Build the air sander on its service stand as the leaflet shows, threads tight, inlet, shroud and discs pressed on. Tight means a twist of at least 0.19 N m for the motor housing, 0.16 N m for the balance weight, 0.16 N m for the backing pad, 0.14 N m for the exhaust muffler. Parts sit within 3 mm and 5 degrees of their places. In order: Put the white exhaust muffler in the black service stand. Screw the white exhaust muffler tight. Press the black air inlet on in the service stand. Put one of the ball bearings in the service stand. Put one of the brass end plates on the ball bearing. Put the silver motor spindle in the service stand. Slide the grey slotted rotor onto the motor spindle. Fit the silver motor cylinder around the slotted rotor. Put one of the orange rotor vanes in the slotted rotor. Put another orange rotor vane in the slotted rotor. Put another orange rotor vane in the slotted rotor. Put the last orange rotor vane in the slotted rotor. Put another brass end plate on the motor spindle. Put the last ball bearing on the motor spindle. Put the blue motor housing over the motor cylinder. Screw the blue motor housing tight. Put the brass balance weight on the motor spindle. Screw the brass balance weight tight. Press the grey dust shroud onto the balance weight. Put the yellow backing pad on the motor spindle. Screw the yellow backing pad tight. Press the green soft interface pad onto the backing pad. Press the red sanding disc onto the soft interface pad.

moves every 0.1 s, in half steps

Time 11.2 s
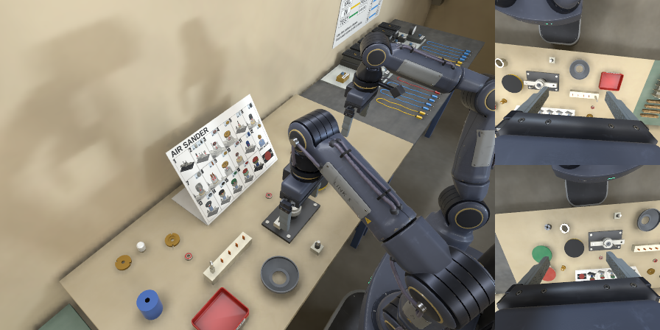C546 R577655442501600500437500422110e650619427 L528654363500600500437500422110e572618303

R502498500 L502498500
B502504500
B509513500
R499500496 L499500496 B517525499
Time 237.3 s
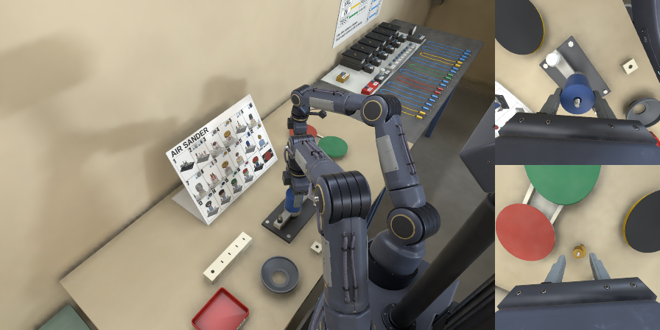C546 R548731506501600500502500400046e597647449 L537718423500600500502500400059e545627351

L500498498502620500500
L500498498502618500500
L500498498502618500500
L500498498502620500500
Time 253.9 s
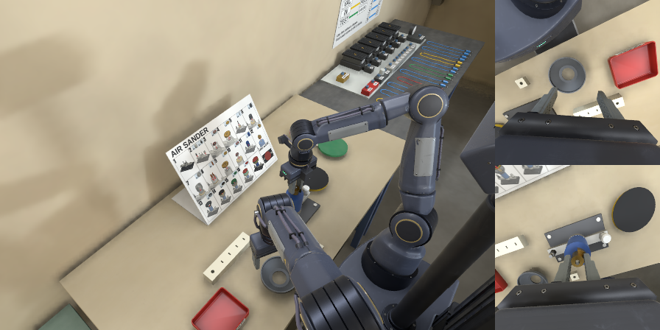C546 R536707422500600501586500551024e611624424 L514709361500600500407500463077e530618291

R502500498500612500500
R502500500500614500500
R502500500500614502500
R500500498500616502500
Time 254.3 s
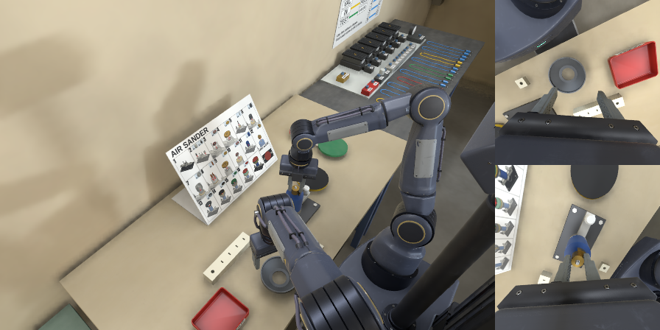C546 R536707422501600501598500480024e610622421 L514709361500600500407500463077e530618291

R500498498502612500500
R500498498502612502500
R500498498500612502500
R500498500500616502500
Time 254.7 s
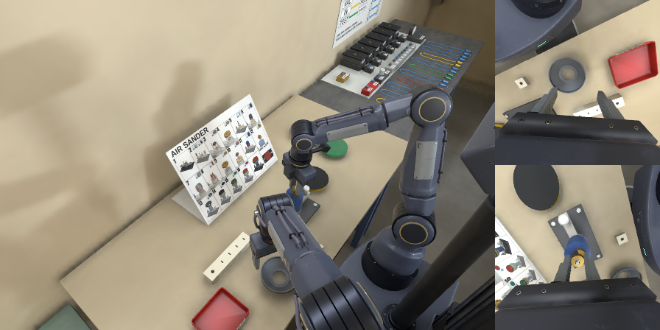C546 R536707422501600500540500408024e609621418 L514709361500600500407500463077e530618291

R500498500502614502500
R500498500502614502500
R500498500502614502500
R500498500502614502500
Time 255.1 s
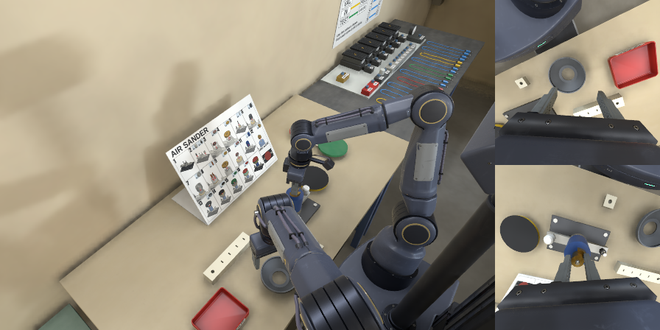C546 R536707422502600500458501409024e609620416 L514709361500600500407500463077e530618291

R500498500502612502500
R502500500500612502500
R502500500500616502500
R500500500502614502500
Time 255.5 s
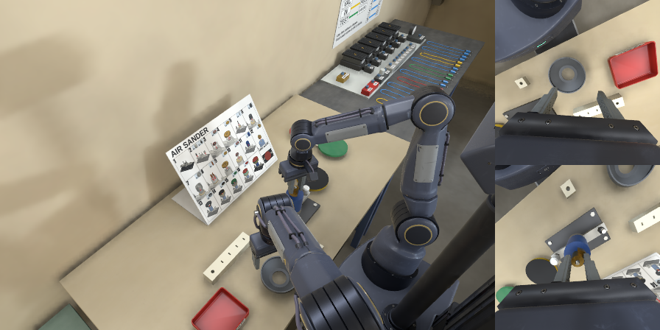C546 R536707423501600499404501472024e608619413 L514709361500600500407500463077e530618291

R500498500502612502500
R502498500500614502500
R502498500500616502500
R502498498500612502500
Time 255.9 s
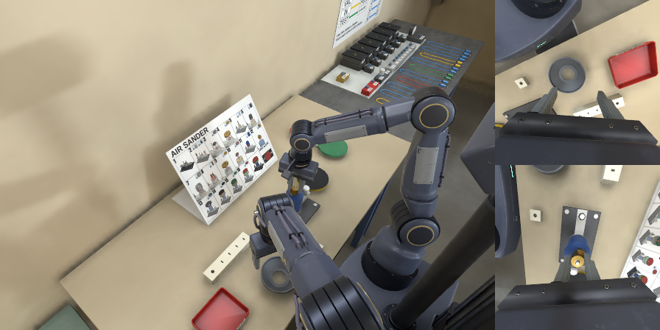C546 R536707423501600499415501553024e607618410 L514709361500600500407500463077e530618291

R502498498502614502500
R502498498502608502500
R502498500500584502500
R502498500500552502500
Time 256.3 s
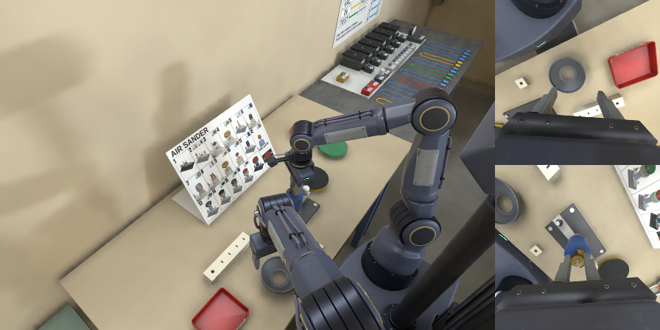C546 R536707422500600500474500597024e607617407 L514709361500600500407500463077e530618291

R502498500500538500500
R502498500500536500500
R502498500500536500500
R502498498500536500500e494496481
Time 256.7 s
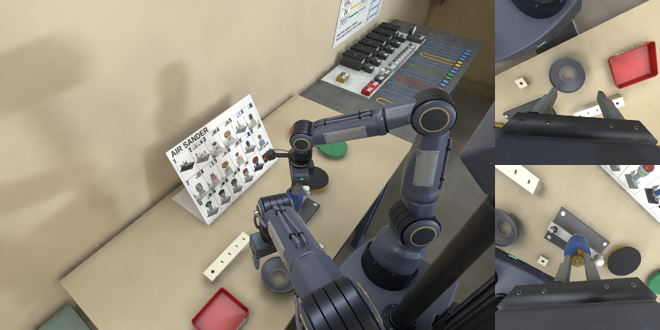C546 R536707422500600500499500600024e606617406 L514709361500600500407500463077e530618291

R502498498500524500500
Re497496484
hold
hold
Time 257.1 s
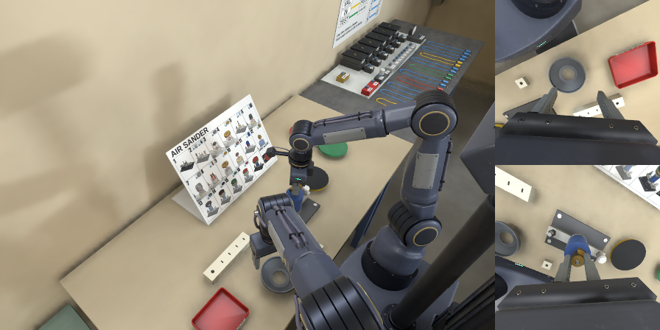C546 R536707422500600500513500599024e605616403 L514709361500600500407500463077e530618291

R504498497500494500515
R504498497500482500509
R504498497500448500500
R502498500500412500500
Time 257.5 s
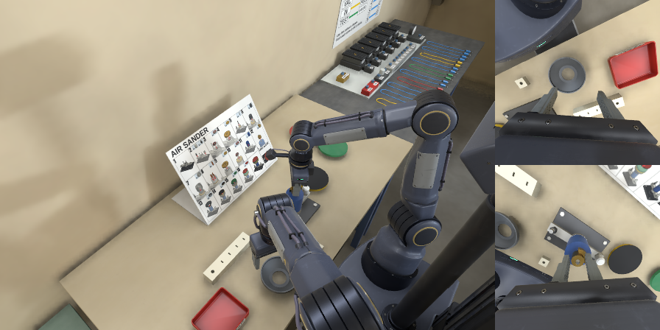C546 R537707422500600501495499600033e606616404 L514709361500600500407500463077e530618291

R502498500500390500500
R502500500498384498500
R502500502500380498500
R500500502500378500500
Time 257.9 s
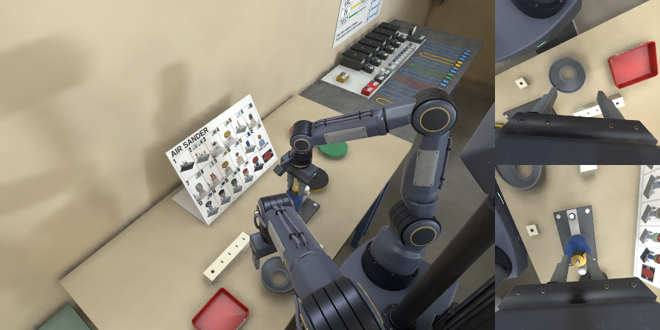C546 R537707423501600500421500562033e606617407 L514709361500600500407500463077e530618291

R500498500498380500500
R500498500500382500500
R500498500500380500500
R500498500500380500500
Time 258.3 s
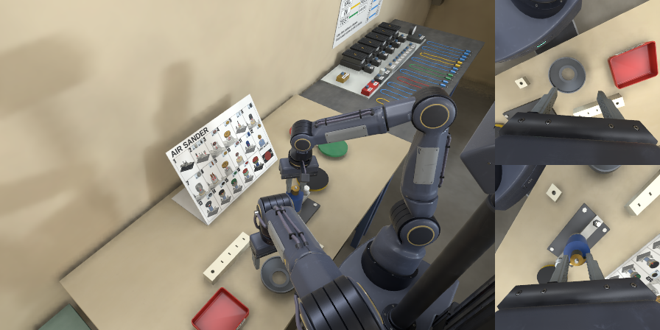C546 R536707423500600500403500477033e608618411 L514709361500600500407500463077e530618291

R502498500500382498500
R504500497500378498500
R502500498500378500500
R502500498500378500500
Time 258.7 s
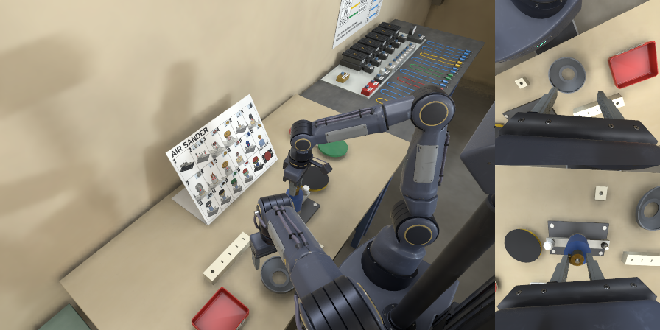C546 R536707423501600500457501410033e608619413 L514709361500600500407500463077e530618291

R502500498500380500500
R502498498500380498500
R502498498500380498500
R502498500500378500500
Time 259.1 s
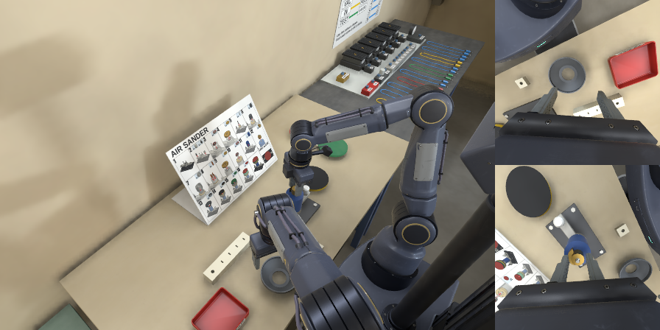C546 R536707422501600501545500411033e609620416 L514709361500600500407500463077e530618291

R502500500500382500500
R502498500500380500500
R502498498500380500500
R502498500500378500500
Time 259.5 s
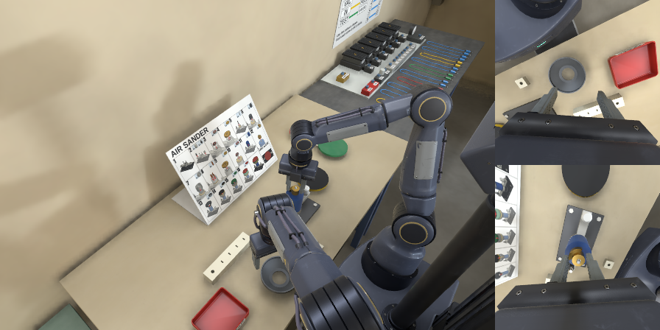C546 R536707422500600501595500468033e610621419 L514709361500600500407500463077e530618291

R502500498500380500500
R502500498500380500500
R502500498500380500500
R502500500500378498480
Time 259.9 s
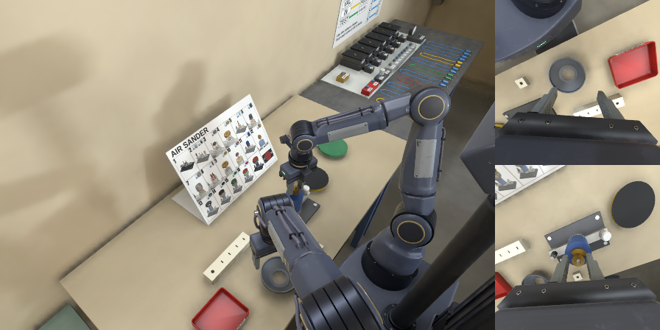C546 R536707422500600501578500563033e610623422 L514709361500600500407500463077e530618291

R502500500500380498500
R502498500500388500500
R502498500500428500500
R502498500500476500500
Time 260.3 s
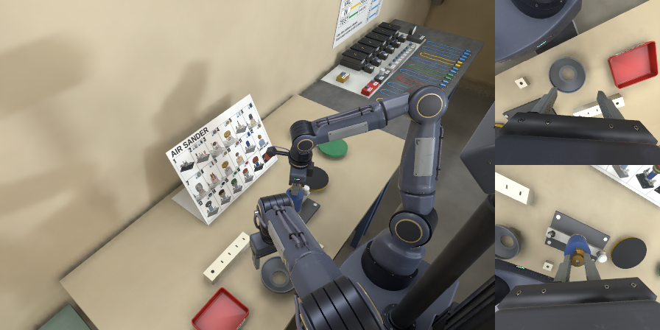C546 R536707422500600501514499599024e610624425 L514709361500600500407500463077e530618291

hold
hold
hold
hold
R502500498500548500500
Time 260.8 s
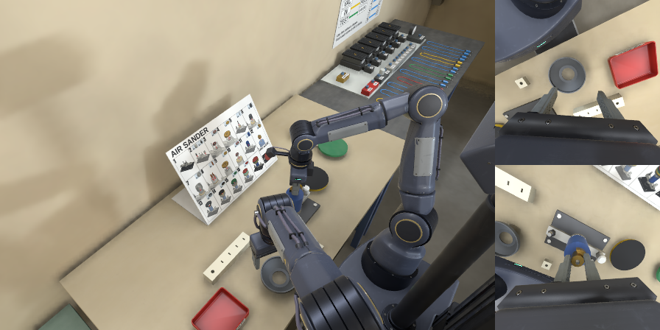C546 R536707422500600501513499599024e610624425 L514709361500600500407500463077e530618291

R502500498500594500500
R502500498500612502500
R502500498500612502500
R502500498500612502500
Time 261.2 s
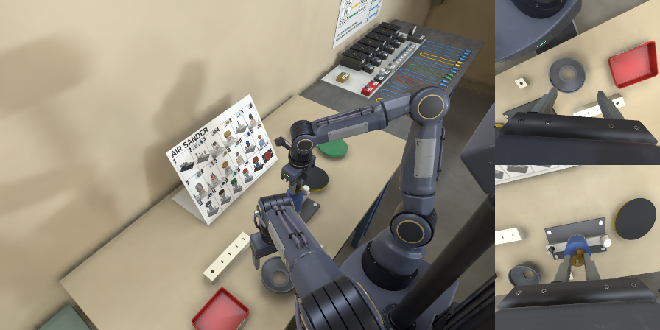C546 R536707422500600501577499563024e610623422 L514709361500600500407500463077e530618291

R502500498500614502500
R502500498500612502500
R500500498500614502500
R500500498500614502500
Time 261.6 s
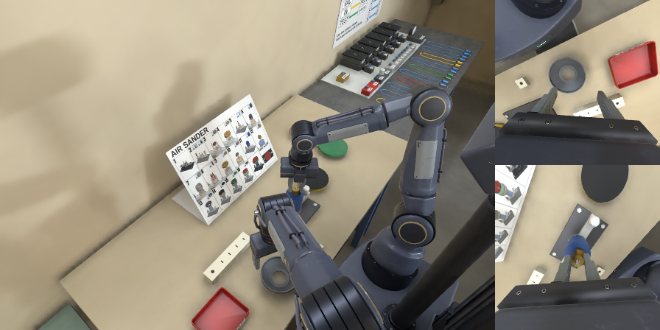C546 R536707422500600501600500495024e610621419 L514709361500600500407500463077e530618291

R500500498500614502500
R500500498500612502500
R500500500500612502500
R500500500500612502500
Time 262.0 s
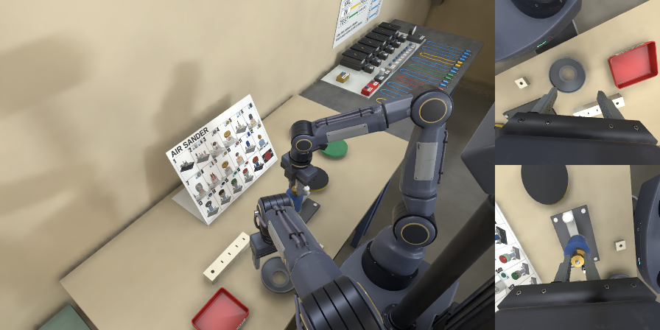C546 R536707422501600501554500416024e609620417 L514709361500600500407500463077e530618291

R500498500500614502500
R500498500502614502500
R500498500502612502500
R500498500502614502500
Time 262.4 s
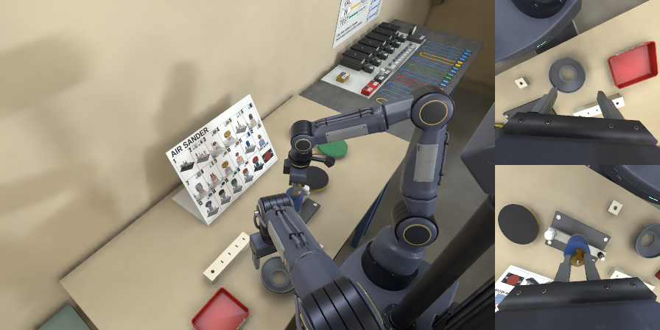C546 R536707422501600500473500404024e608619414 L514709361500600500407500463077e530618291

R500498502502612502500
R502498502502612502500
R502498500500612502500
R502498500500614500500
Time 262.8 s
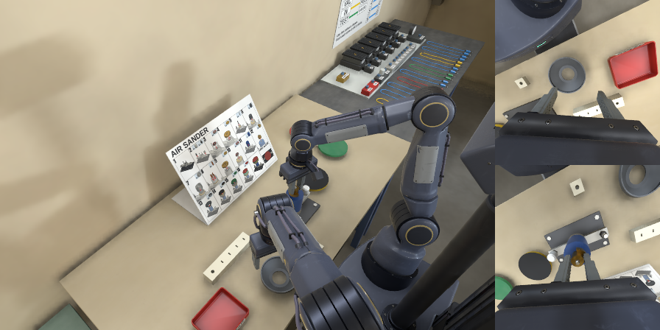C546 R536707423501600500415501447024e608618411 L514709361500600500407500463077e530618291

R502496500502614500500
R502496500502612500500
R502496500500610502500
R502496500500612502500
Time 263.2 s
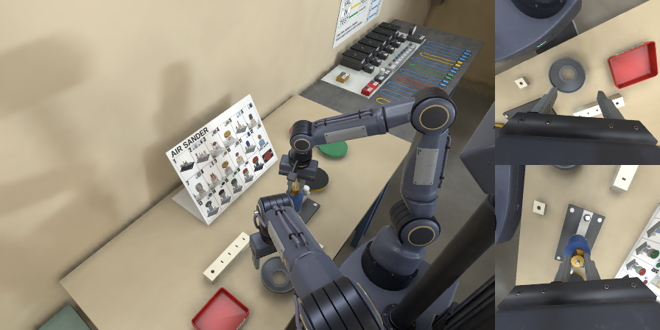C546 R536707423500600500407500538024e607617409 L514709361500600500407500463077e530618291

R502498500502614500500
R502498500502616500500
R502496500500608502500
R502496500500588502500
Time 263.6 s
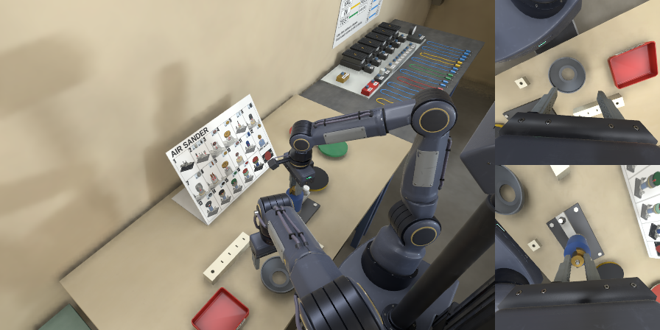C546 R537707422500600500466500594024e606617406 L514709361500600500407500463077e530618291

R502498500500570500500
R502498500502562500500
R502498500502552500500e491496475
R502498500500530502500
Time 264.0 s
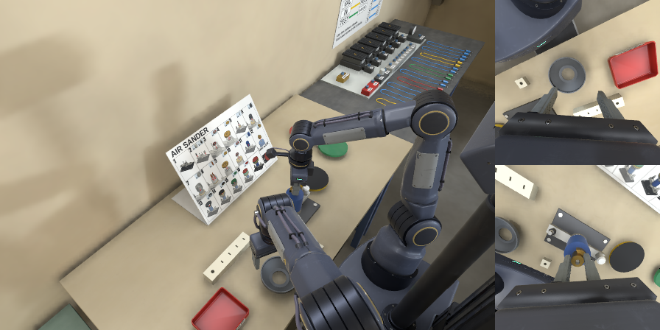C546 R537707422500600500512500599024e605616402 L514709361500600500407500463077e530618291

hold
R502498500500502500500
hold
hold
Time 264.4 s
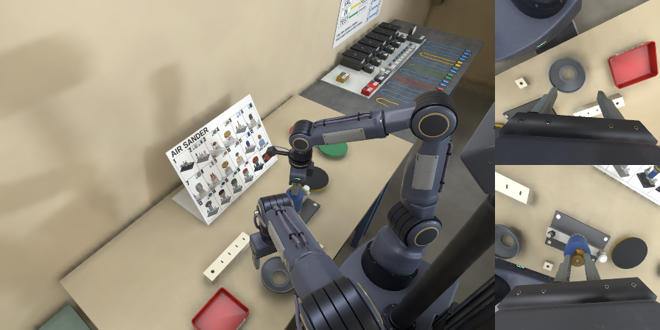C546 R537707422500600500517500599024e604616402 L514709361500600500407500463077e530618291

R502498500502492500515
R502498500502480500509
R502498500500448500500
R502496500500416500500
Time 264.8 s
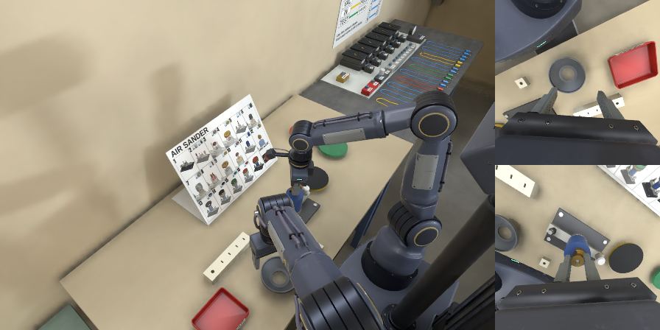C546 R536707422500600500498500600025e605616402 L514709360500600500407500463077e530618291

R504498499500394500500
R504500497500386500500
R502500498500382500500
R502498498500382500500
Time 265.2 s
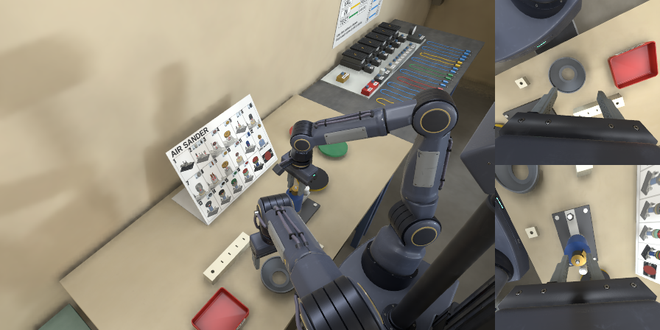C546 R537707422500600500425500566033e606617406 L514709361500600500407500463077e530618291

R502498500500382498500
R502498500500382498500
R502500500498382500500
R502500500498382500500
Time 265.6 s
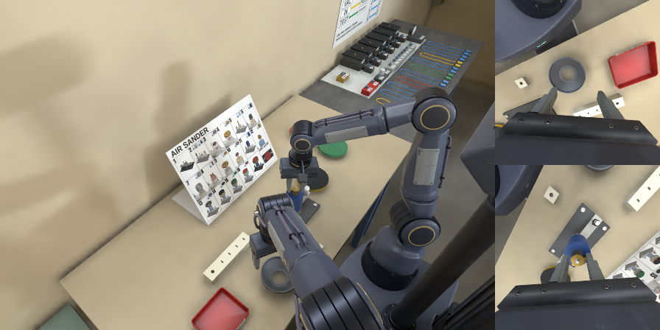C546 R537707423500600500401500483033e607618409 L514709361500600500407500463077e530618291

R502498500500382500500
R500498500500380500500
R502498500500382500500
R502500498500382498500
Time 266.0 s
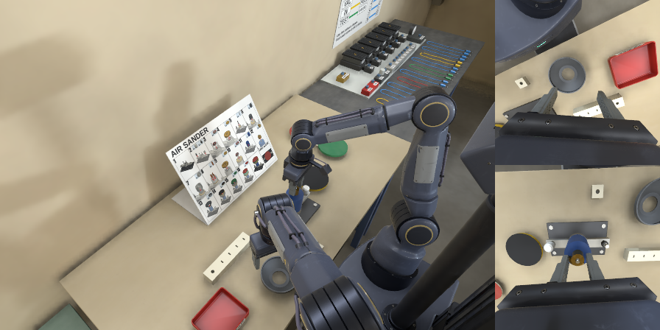C546 R536707423500600500450500413033e608619412 L514709361500600500407500463077e530618291

R502500498500380498500
R502500500500380500500
R502500500500382500500
R502500498500380500500
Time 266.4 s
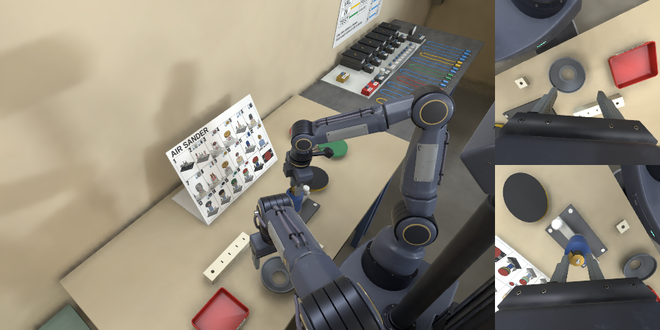C546 R536707423501600500525500403033e609620415 L514709361500600500407500463077e530618291

R502500498500380500500
R502498500500380500500
R502498500500380500500
R502500498500382500500
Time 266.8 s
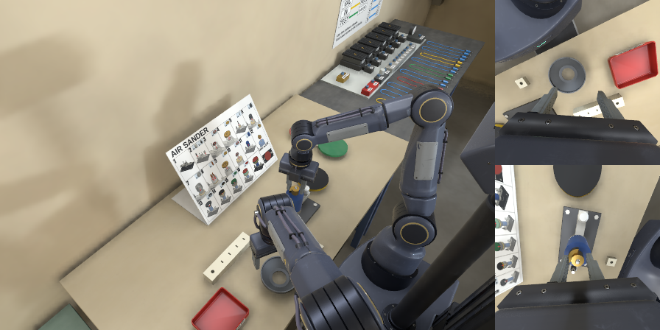C546 R536707422500600501595500468033e609621418 L514709361500600500407500463077e530618291

R502500498500380500500
R502498498500380500480
R502498500500382500500
R502498500500388500500
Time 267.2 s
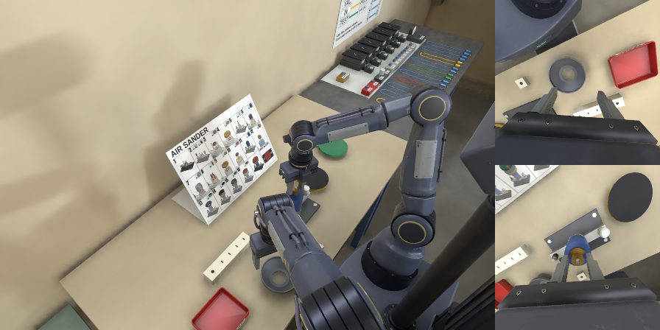C546 R536707422500600501590500544033e610622421 L514709361500600500407500463077e530618291

R502498500500430500500
R500498498500474500500
hold
hold
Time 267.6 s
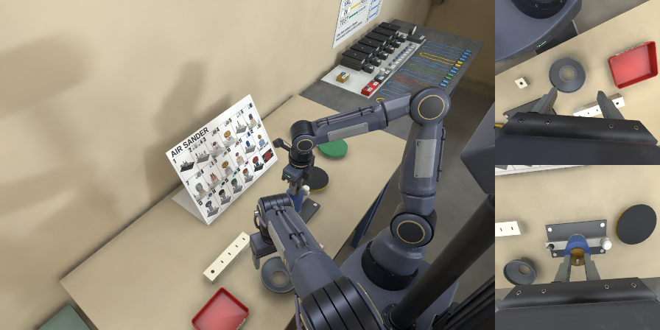C546 R537707422500600501564499577024e610623422 L514709361500600500407500463077e530618291

hold
hold
R502498498500546500500
R502498498500592502500
R502500498500610502500
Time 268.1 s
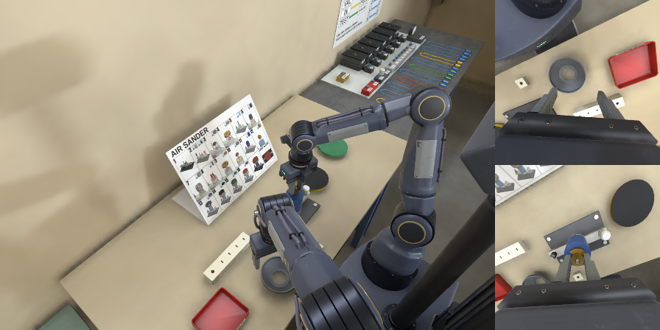C546 R536707422500600501590500543024e610622421 L514709361500600500407500463077e530618291

R502500498500608500500
R500500500500608500500
R500500500500612502500
R500500500500610502500
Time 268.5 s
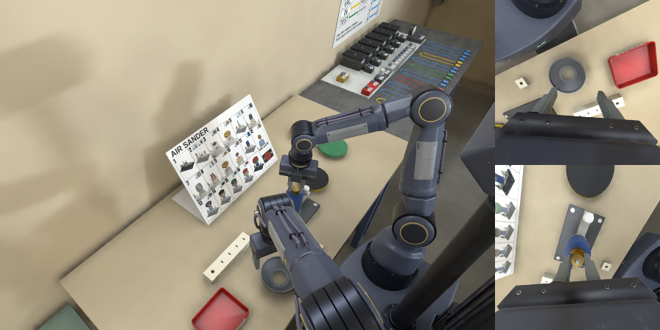C546 R536707422501600501593500464024e609621418 L514709361500600500407500463077e530618291

R500500500500612502500
R500500500502608502500
R500500500502610502500
R500500500502610502500
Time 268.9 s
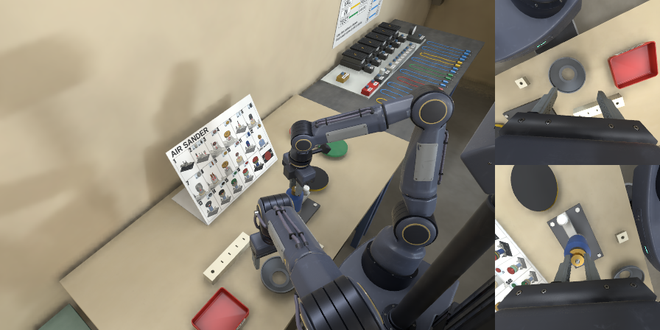C546 R536707422501600501537500407024e609620416 L514709361500600500407500463077e530618291

R502500500500610502500
R502500498500610502500e496492480
R502500498502610500500
R502504498502610500500
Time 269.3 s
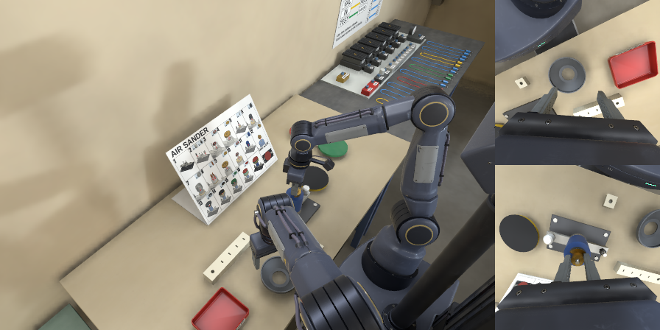C546 R536707422501600500458501409024e608618412 L514709361500600500407500463077e530618291

R502506500500610502500
R502510500500598502500
R502512500500586500500
R502512500500582500500
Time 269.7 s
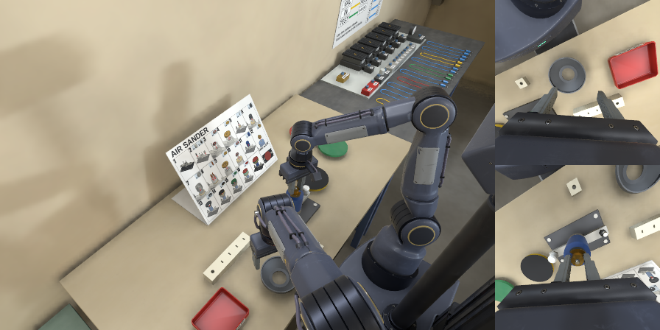C546 R536708423501600500409501458024e607618410 L514709360500600500407500463077e530618291

R502512500500582500500
R502512498500582500500
R502512500500580500500
R502512500500580500500
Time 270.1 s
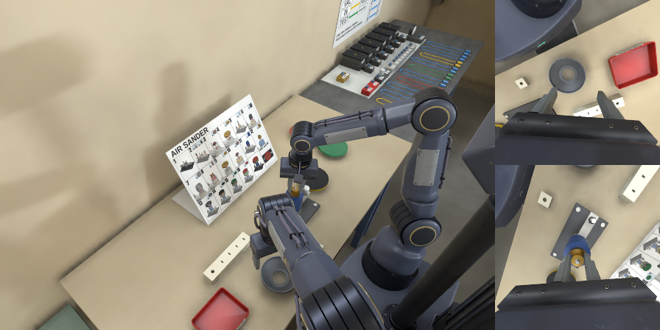C546 R536708423500600500401500515025e606617408 L514709360500600500407500463077e530618291

R502512502500584500500
R500512500500586500500
R502512500500578500500
R502512502500550500500
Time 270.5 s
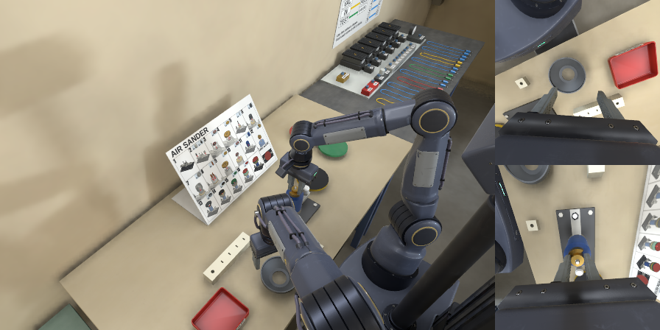C546 R537708423500600500425500566025e605617406 L514709360500600500407500463077e530618291

R500512500500520500500
hold
hold
R500506500
R500500500500500500515
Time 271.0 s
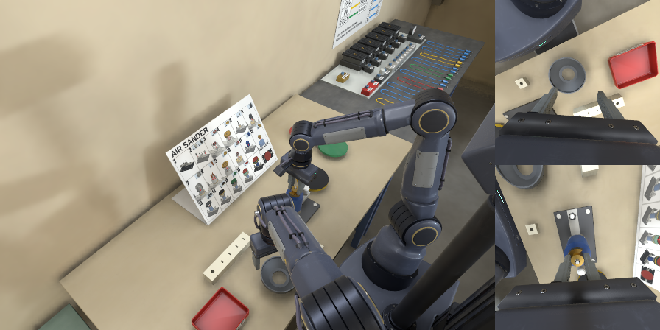C546 R537708423500600499427501569024e605617405 L514709360500600500407500463077e530618291

R500498500500500500509
hold
hold
hold
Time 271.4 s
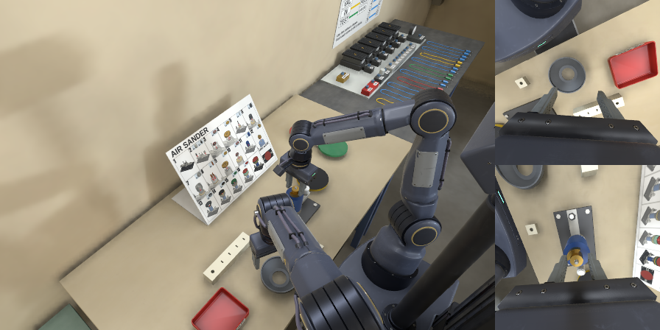C546 R536708423500600499427501569039e605617405 L514708361500600500407500463077e530618291

hold
hold
hold
R502500500500500502504
hold
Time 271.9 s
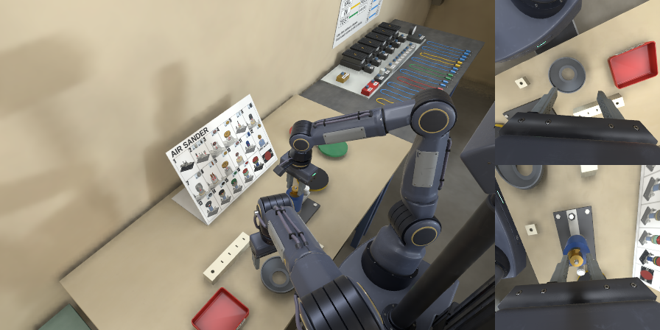C546 R536708423500600500427500569033e605617405 L514709361500600500407500463077e530618291

R502496500 L504502499
R502474498 L509518502
R504454499502496500506 L515538505
R513452514502484500500 L520554508
